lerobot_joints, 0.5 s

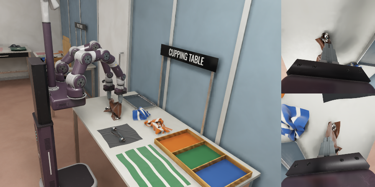R joints -17 24 53 66 0 37 -76, 462 -69 155, 0 0 -100, -100 -4 0, 2. L joints -10 43 17 100 0 20 -81, 445 123 124, 0 0 -100, 100 -1 0, 2. Torso joints 804. Base. Camera -324 -1560 885, 52 78 -36, 84 -53 6
{"right_j1.pos": -16.7, "right_j2.pos": 24.1, "right_j3.pos": 53.0, "right_j4.pos": 65.8, "right_j5.pos": -0.2, "right_j6.pos": 37.3, "right_j7.pos": -75.6, "right_grip.pos": 2, "left_j1.pos": -9.7, "left_j2.pos": 43.4, "left_j3.pos": 17.0, "left_j4.pos": 99.7, "left_j5.pos": 0.4, "left_j6.pos": 19.8, "left_j7.pos": -81.0, "left_grip.pos": 2, "t1.pos": 804.2, "forward.pos": 0.0, "left.pos": 0.0, "turn_left.pos": 0.0}

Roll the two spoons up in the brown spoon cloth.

{"right_j1.pos": -18.0, "right_j2.pos": 34.2, "right_j3.pos": 45.5, "right_j4.pos": 56.0, "right_j5.pos": 0.1, "right_j6.pos": 44.2, "right_j7.pos": -73.2, "right_grip.pos": 0, "left_j1.pos": -3.8, "left_j2.pos": 46.9, "left_j3.pos": 12.6, "left_j4.pos": 91.3, "left_j5.pos": -0.1, "left_j6.pos": 29.0, "left_j7.pos": -86.5, "left_grip.pos": 0, "t1.pos": 804.2, "forward.pos": 0.1, "left.pos": 0.0, "turn_left.pos": 0.0}
